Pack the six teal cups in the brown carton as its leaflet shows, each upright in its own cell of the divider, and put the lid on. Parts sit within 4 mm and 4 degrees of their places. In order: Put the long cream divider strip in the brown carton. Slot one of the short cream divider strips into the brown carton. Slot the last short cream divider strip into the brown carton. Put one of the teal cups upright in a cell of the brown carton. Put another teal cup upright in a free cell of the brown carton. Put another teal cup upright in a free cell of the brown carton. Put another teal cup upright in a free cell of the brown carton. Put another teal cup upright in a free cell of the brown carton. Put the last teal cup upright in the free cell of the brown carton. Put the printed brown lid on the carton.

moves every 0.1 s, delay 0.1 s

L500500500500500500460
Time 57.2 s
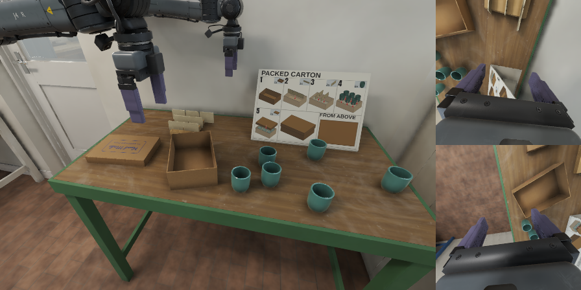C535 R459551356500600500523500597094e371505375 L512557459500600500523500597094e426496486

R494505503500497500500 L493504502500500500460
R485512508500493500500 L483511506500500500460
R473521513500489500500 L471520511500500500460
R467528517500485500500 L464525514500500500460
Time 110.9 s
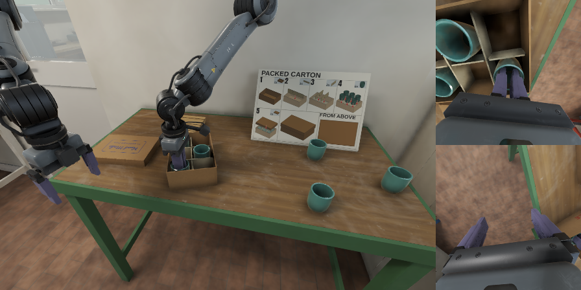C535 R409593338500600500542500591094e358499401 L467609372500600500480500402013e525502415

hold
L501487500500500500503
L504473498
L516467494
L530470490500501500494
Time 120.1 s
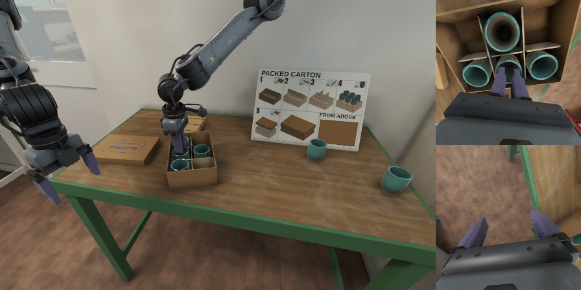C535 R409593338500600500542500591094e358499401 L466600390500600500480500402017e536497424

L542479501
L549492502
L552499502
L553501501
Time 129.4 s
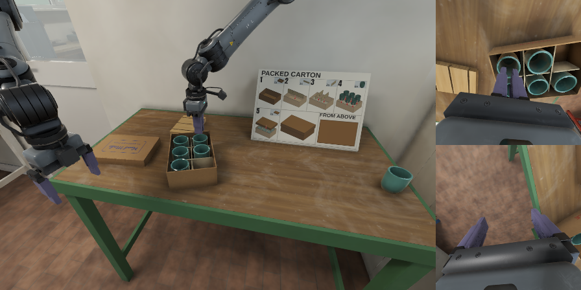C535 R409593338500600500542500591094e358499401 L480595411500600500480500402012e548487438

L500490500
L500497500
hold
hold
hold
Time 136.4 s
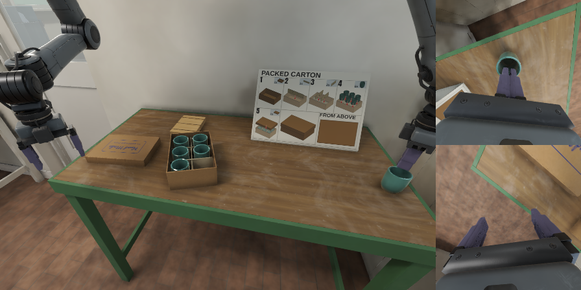C535 R383592363500600500582500557094e378519451 L632600358500600500433500426003e580472370

hold
hold
L500500500
L500503500
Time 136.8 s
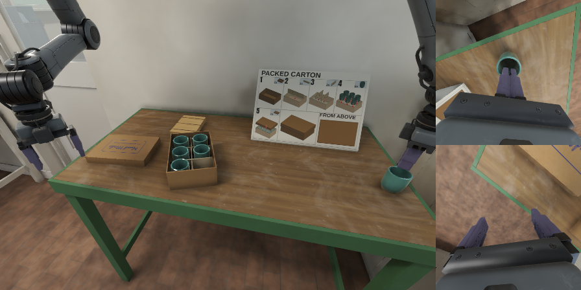C535 R383592364500600500582500557094e378519451 L632600358500600500433500426003e580472370

L500509500
L499515500
L500518500
L500518500500500500527
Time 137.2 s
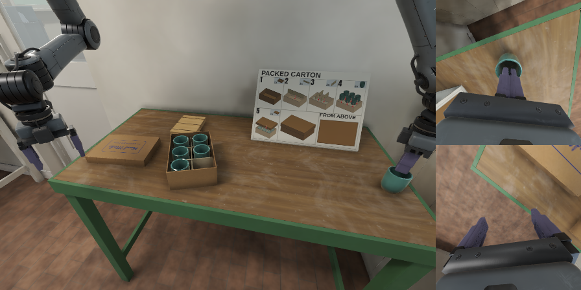C535 R383592364500600500582500557094e378519451 L632606358500600500433500426003e576481371

L500514500
L500509500
hold
hold
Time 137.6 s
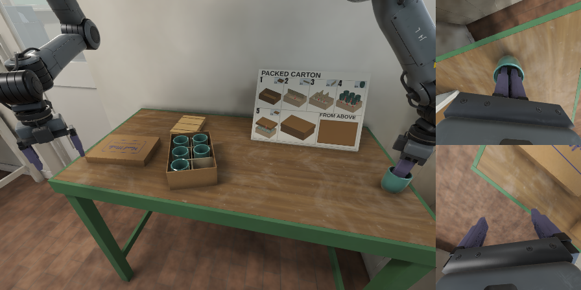C535 R383592364500600500582500557094e378519451 L632610358500600500433500426021e572489371

hold
hold
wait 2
L500486500
L499472500500499500500
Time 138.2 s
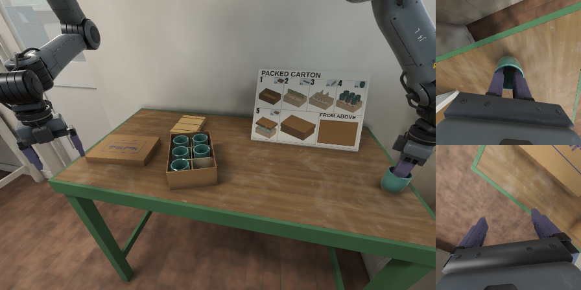C535 R382592364500600500582500557094e378519451 L631609359499600500433500426023e575484371

L497459500500498499500
L487457501500498500500
L474461503500496501500
L462468505500493501500
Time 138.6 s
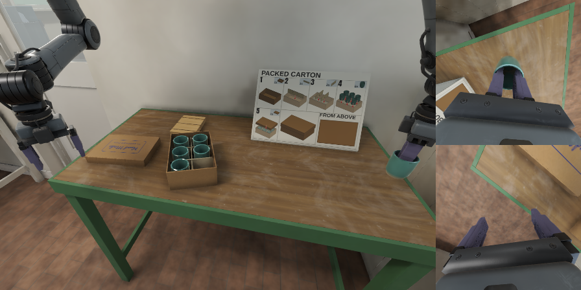C535 R383592364500600500582500557094e378519451 L626591359501600500436500423023e584456369

L453479508500491501500
L449490509500490501500
L447497509501490501500
L447499508501490500500
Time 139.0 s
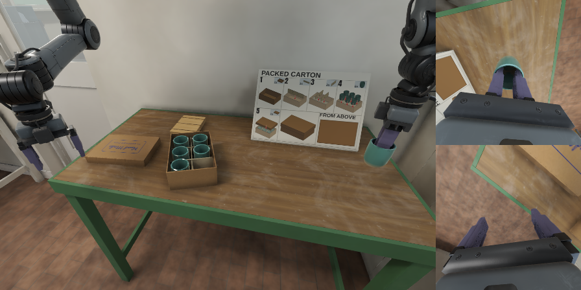C535 R383592364500600500582500557094e378519451 L604585361500600500447500415023e584442366

L447499507500490500500
L447500508500490501500
L447500508500490501500
L448500508500490500500
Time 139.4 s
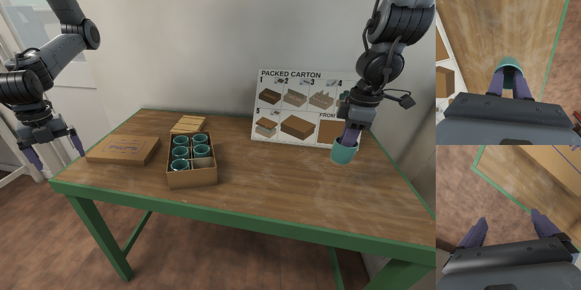C535 R383592364500600500582500557094e378519451 L581585364500600500461500408023e584439366

L448500508500490500500
L447500507500490501500
L447500508500490501500
L447500508500490500500
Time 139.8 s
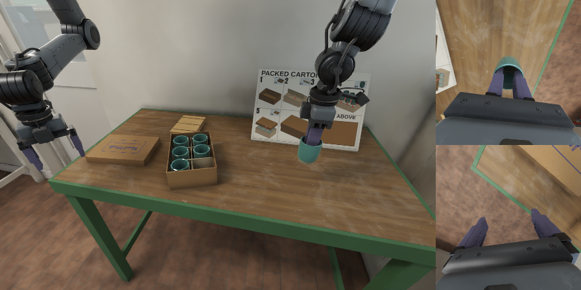C535 R383592364500600500582500557094e378519451 L558585366500600500476500403023e584443366

L447500508500490500500
L447500507500490500500
L447500508500490500500
L447500508500490500500
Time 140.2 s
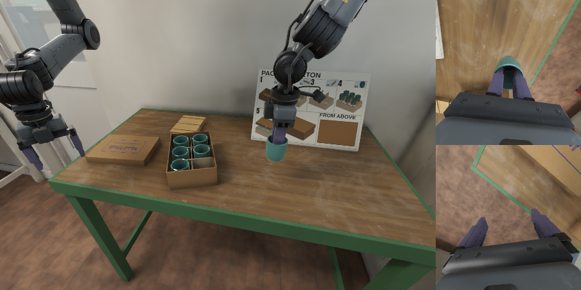C535 R383592364500600500582500557094e378519451 L534585368500600500491500400024e584455367

L448499508501490500500
L448499507500490501500
L447500507500490501500e486544500
L447500509500490500500
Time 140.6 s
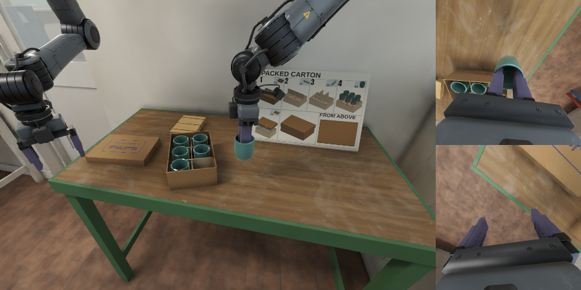C535 R383592364500600500582500557094e378519451 L511585371500600500507500400024e579472368

L447500507500490500500
L449501508500490500500
L458504506500491500500
L470507504500493500500
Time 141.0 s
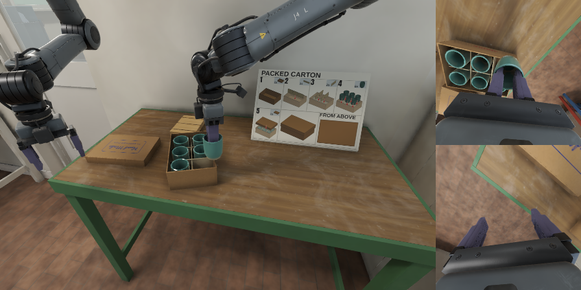C535 R383592364500600500582500557094e378519451 L489586373500600500521500402024e568494369

L485505503500496500500
L495502502
hold
hold
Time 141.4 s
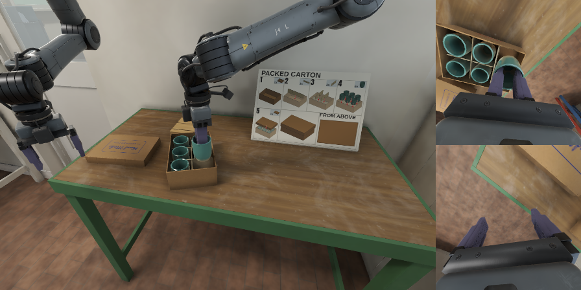C535 R383592364500600500582500557094e378519451 L485587374500600500525500403024e564499370

hold
hold
L500507499
L499515499
L498524500501500500500
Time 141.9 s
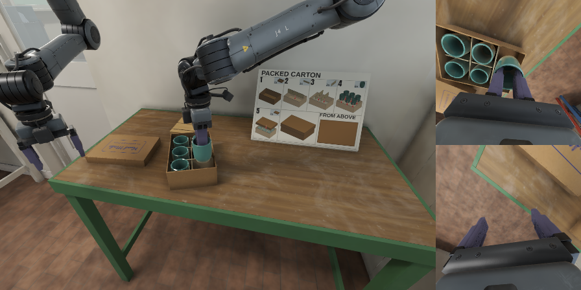C535 R383592364500600500582500557094e378519451 L485591374500600500525500403024e564499370

L499531500
L500534500e492506494
L501532500
L500524499
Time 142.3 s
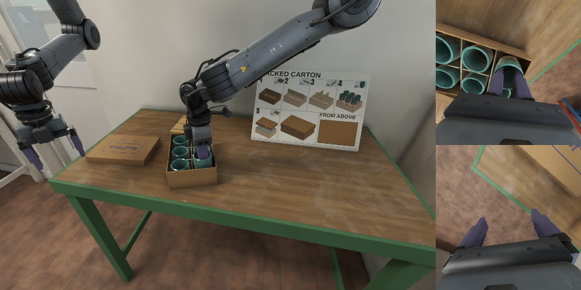C535 R383592364500600500582500557094e378519451 L485605374500600501525501403024e560502368

L500514500500500500490
L500507500500500500490
L501503500500500500490
hold
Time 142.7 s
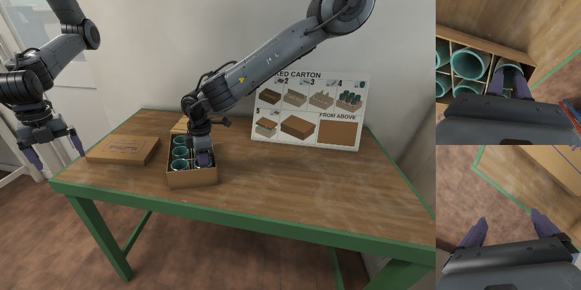C535 R383592364500600500582500557094e378519451 L485609374500600501525501403018e559504368

hold
L500500500
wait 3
R497500511500496500460 L499486501500500500503
R494501524500491500460 L496473503
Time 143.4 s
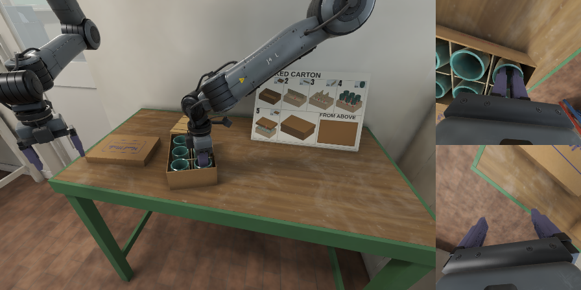C535 R382592365500600500581500558094e378518453 L485607373500600501525501403017e559503368

R492502537500486500460 L487467512500503500495
R490501542500483500500 L476469520500506500528
R488501546500482500500 L467480528500507500500
R489502546500482500466 L461492533500508500500
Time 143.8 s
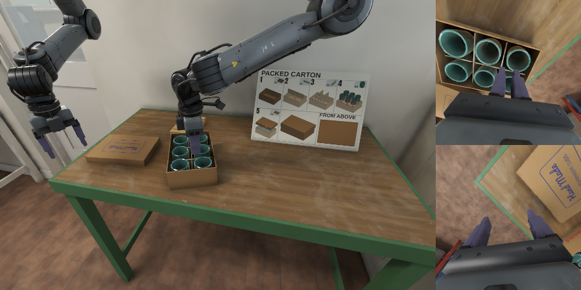C535 R378593383500600500565500576065e374508467 L475595381500600501518501402012e556507371

R489502546500482500500e474467530 L459499535500509500500
R489502545500482500500 L458500534500510500500
R490502545500483500500 L459500534500510500500
R489502545500483500500 L459500536500509500500
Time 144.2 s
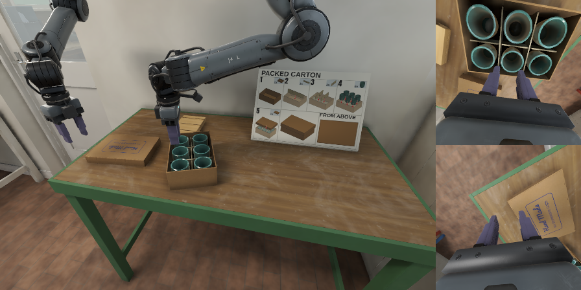C535 R372594402500600500542500591045e359492478 L456594395500600501503501400045e540518374

R490504543500482500500e468464512 L460502535500509500500
R492507538500483500500 L462504532500510500500
R494511526500486500500 L472509523500509500500
R496512514500490500500 L483513514500506500500
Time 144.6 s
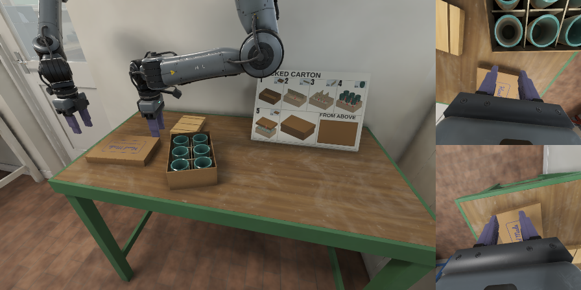C535 R367597418500600500518500598045e347480481 L440596408500600500489500401045e521526376

R500508505500495500500 L493509505500503500500
R501503502 L498503502
hold
hold
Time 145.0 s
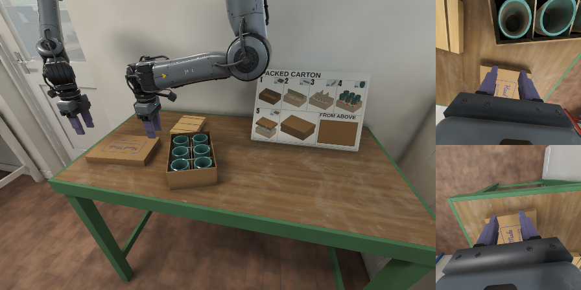C535 R367599420500600500514500599045e346480480 L438599410500600500487500401045e518526376

hold
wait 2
R500507499 L499507500
R501515498 L498515501
R502523498500499500500 L498523500
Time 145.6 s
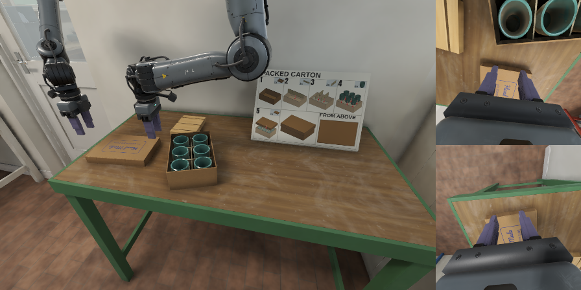C535 R367601420500600500514500599045e347483479 L438601410500600500487500401045e516526374

R502529500 L498529500
R501531500 L498530500
R501528500 L499528500e484500492
R501522500 L500522501
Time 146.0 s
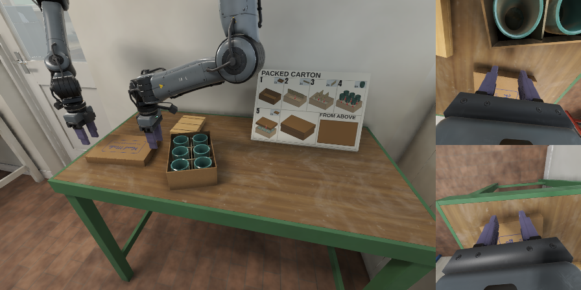C535 R368614419499600500513500599045e350491475 L437613410500600500487500401045e509527370

R501516500 L499516500
R503509500 L497509501
R505503499 L495503501
R505500499 L494501502
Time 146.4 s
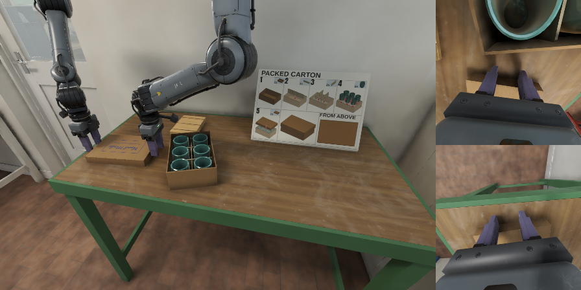C535 R369620419500600500513500599045e351494473 L436620410500600500487500401045e506527370

R504500500 L496500501
R503500500
hold
hold
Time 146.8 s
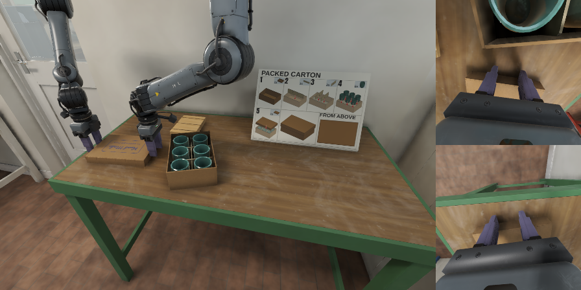C535 R370620419499600500513500599045e352494473 L435620410500600500487500401045e505527370

R503490500 L497489500
R503478500e498487509 L497477500
R503465500 L497465501
R503457500500500499500 L497456501
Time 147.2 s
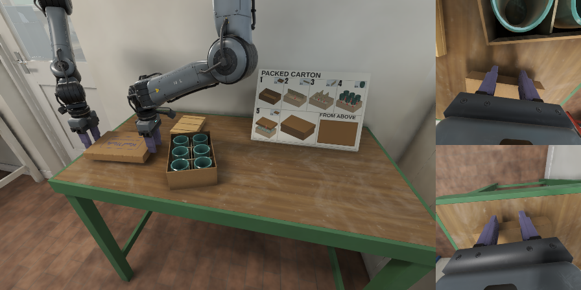C535 R370611419499600500513500599045e350489476 L435611410501600500487500401045e509527372

R503454500 L497453501
R503456500 L497456500
R503465499e473476499 L498465500
R503476499e458481486 L498475500
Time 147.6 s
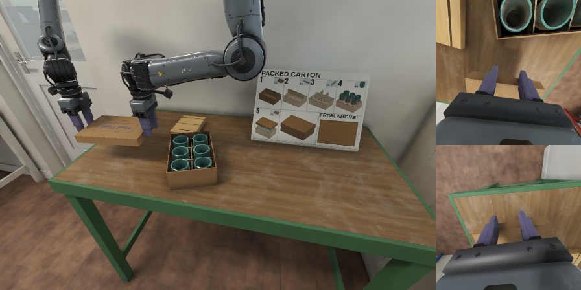C535 R370593419499600501513500599045e342477479 L435593410501600500487500401045e517527381

R502487499e468489486 L496486499
hold
hold
hold
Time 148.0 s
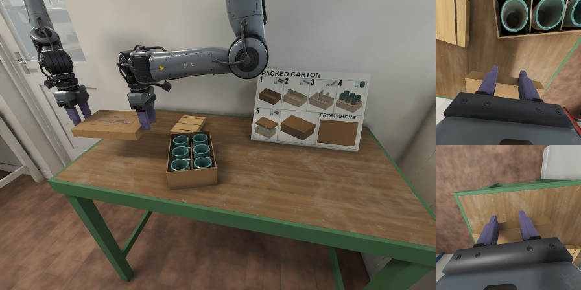C535 R370590419499600500513500599045e334474475 L435590410501600500487500401045e518527383

hold
hold
B500500499
B500500496
B500500494
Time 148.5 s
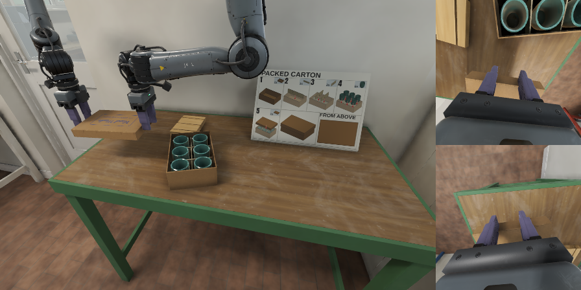C535 R370590419499600500514500599045e334474476 L435590410501600500486500401045e518527383

B500500493
B499500491
B499500489
B499500488
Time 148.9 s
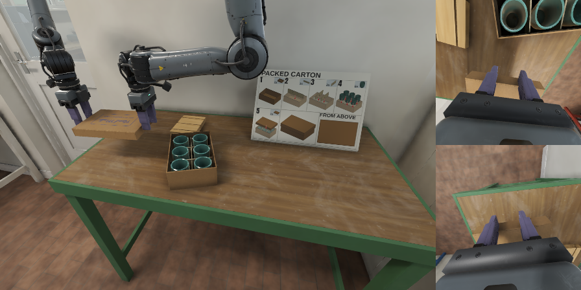C535 R370590421499600500516500599045e336474479 L435590410501600500484500401045e517527381

B500500487
B500500485
B499500484
B499500484
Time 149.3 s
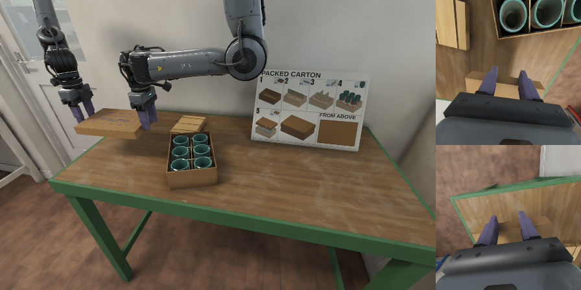C535 R371590424499600500520500598045e339474484 L435590411501600500480500402045e516527378

L498498501 B499500483
R503499499 B500500483
B500500483
B499500483
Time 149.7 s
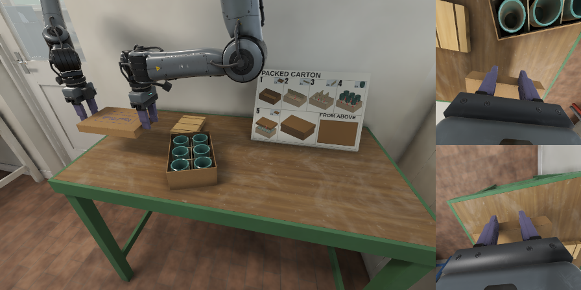C535 R372590428499600500525500597045e343474489 L436590412501600500475500403045e514527374

B499500483
B499500484
B499500485
B500500486
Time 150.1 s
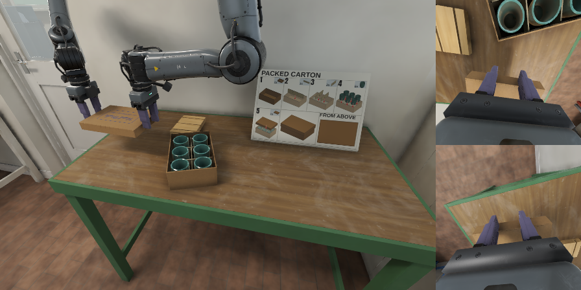C535 R373590432499600500530500595045e348474495 L436590412501600500470500405045e513527371

B500500488
B500500489
B499500490
B499500492
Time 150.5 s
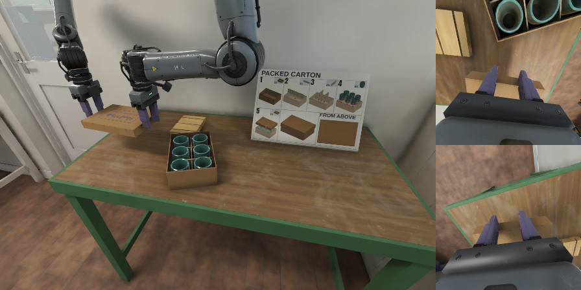C535 R374590435499600500534500594045e351474498 L436590413501600500466500406045e511527369

B500500494
B500500496
hold
B500500496
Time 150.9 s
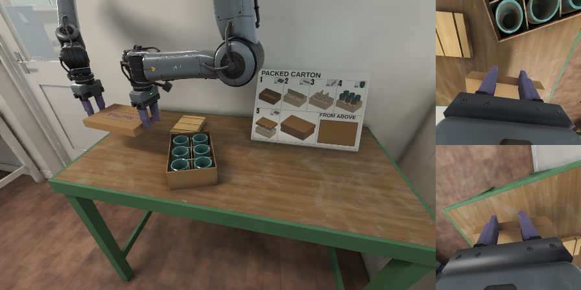C535 R374590436499600500535500594045e352474500 L436590413501600500465500406045e511527368

B500500488
B499500482
B499500486
hold
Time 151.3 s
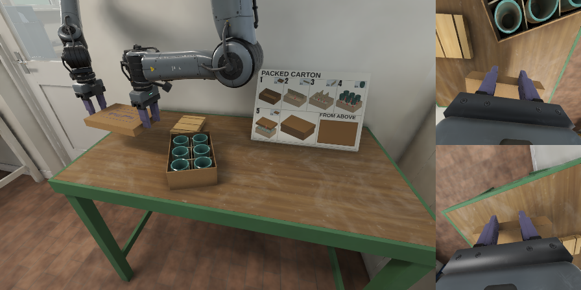C535 R375590439499600500539500592045e356474503 L436590414501600500461500408045e509527366

hold
hold
hold
R513499498500504499500e501503499 L504499493500504501500
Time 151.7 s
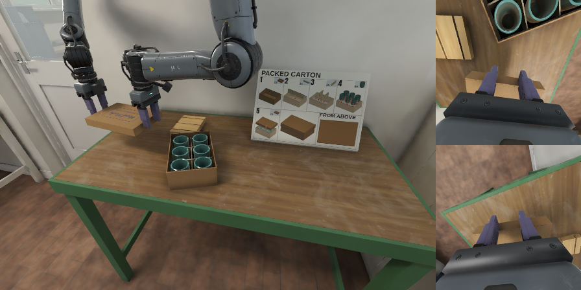C535 R376590439499600500539500592045e356474503 L436590414501600500461500408045e509527366

R525500497500508499500e501507497 L511499483500508501500
R537500494499511499500e503512496 L518499474501511501500
R542499494499514499500e507518493 L520499470501514501500
R546499493500515499500e508525490 L521499468500515501500
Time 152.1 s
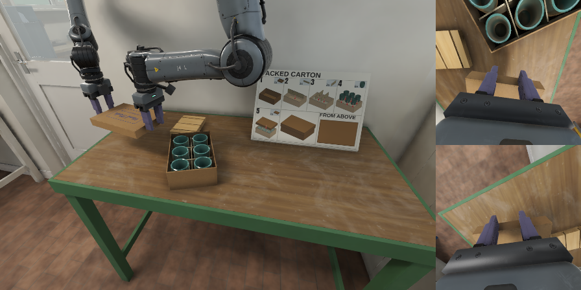C535 R386590439499600500551500586045e357479502 L443590405501600500449501414045e519524361

R547500492500515499500e510531486 L520499469500515501500
R548500491500515499500e522532487 L519499469500515501500
R549499491499515499500 L519498470500515501500
R550499490499515499500 L519498471500515501500
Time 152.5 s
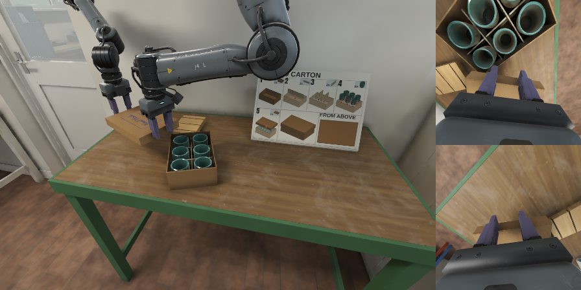C535 R405590437499600501569500572045e367491498 L453590392501600500431500428045e530518355

R550499489500515500500 L518499472501515501500
R550499487500515500500 L517499472501515501500
R551499486500515499500 L517499473500515501500
R551499486500515499500 L516499474500515501500
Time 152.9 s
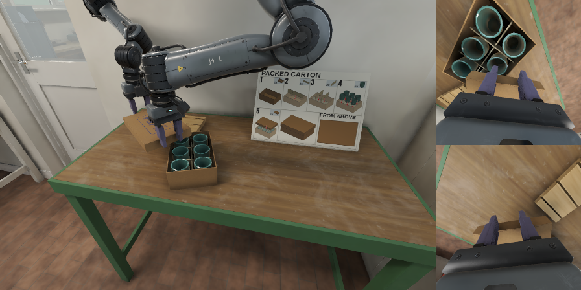C535 R426590434499600501584501555045e391498494 L463590379501600500416500445045e537511345

R550499485499515499500 L516498475501515501500
R551499484499515499500 L516498477501515500500
R551499483500515500500 L516499478501515500500
R551499482500515500500 L515499479501515501500
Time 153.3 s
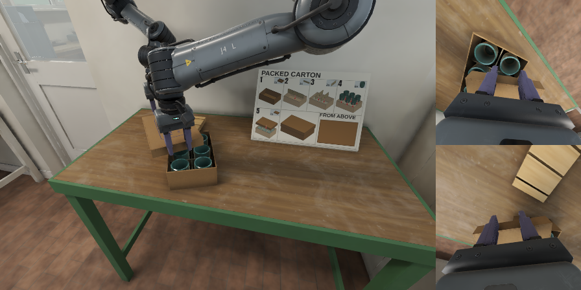C535 R448590430499600501594501534045e412499488 L470590368501600500406501466045e541502333

R549499481499514499500 L515499480501514501500
R540499484499512499500 L512499486501512501500
R529499488499509499500 L508499492501509501500
R516499492 L504499497
